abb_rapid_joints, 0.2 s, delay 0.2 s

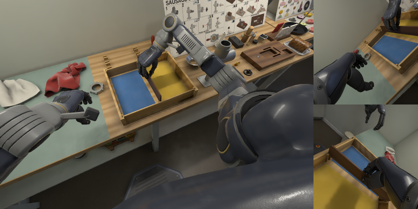R joints 39 66 -59 62 96 -96 -78, 532 -187 950, -1 10 -100, -12 99 10, 0, tips 16 40 123, 21 55 125, 4 54 125, -13 52 122, -28 52 109. L joints 43 61 -73 134 36 -99 53, 401 95 1021, 14 -4 -99, -96 26 -14, 60, tips 15 -9 124, 21 -84 125, 4 -84 125, -12 -85 121, -28 -87 109. Torso joints 580. Base. Head -25 58. Camera 96 -30 1426, 48 -22 -85, -42 -91 0
T_ROB_R: MoveAbsJ [39.3,65.9,-59.3,62.3,96.2,-95.6,-77.6], vmax, fine, tool0;
T_ROB_R: g_MoveTo 0.0;
T_ROB_R: Set_thumb [16.4,39.6,123.1];
T_ROB_R: Set_index [21.5,55.2,124.7];
T_ROB_R: Set_middle [3.5,54.0,124.6];
T_ROB_R: Set_ring [-12.8,51.9,122.2];
T_ROB_R: Set_little [-27.6,52.3,108.6];
T_ROB_L: MoveAbsJ [42.6,60.8,-72.6,134.3,36.5,-98.9,53.2], vmax, fine, tool0;
T_ROB_L: g_MoveTo 59.6;
T_ROB_L: Set_thumb [15.4,-9.2,123.9];
T_ROB_L: Set_index [20.9,-83.7,125.0];
T_ROB_L: Set_middle [3.7,-83.9,125.2];
T_ROB_L: Set_ring [-12.3,-84.5,121.2];
T_ROB_L: Set_little [-27.8,-87.2,109.3];
Set_torso [580.0];
Set_base [0.0,0.0,0.0];
Set_head [-25.0,58.1];

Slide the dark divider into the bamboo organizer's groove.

T_ROB_R: MoveAbsJ [39.4,65.1,-59.5,62.3,95.6,-95.1,-78.1], vmax, fine, tool0;
T_ROB_R: Set_thumb [17.4,64.6,111.1];
T_ROB_R: Set_index [19.5,39.2,116.7];
T_ROB_R: Set_middle [4.8,48.2,121.7];
T_ROB_R: Set_ring [-12.3,48.5,120.4];
T_ROB_R: Set_little [-27.3,52.4,108.8];
T_ROB_L: g_MoveTo 60.0;
T_ROB_L: Set_thumb [15.5,-9.0,123.9];
T_ROB_L: Set_index [20.8,-83.1,125.0];
T_ROB_L: Set_middle [3.8,-83.5,125.2];
T_ROB_L: Set_ring [-12.3,-84.7,121.2];
T_ROB_L: Set_little [-28.0,-87.0,109.4];
Set_head [-25.1,58.0];
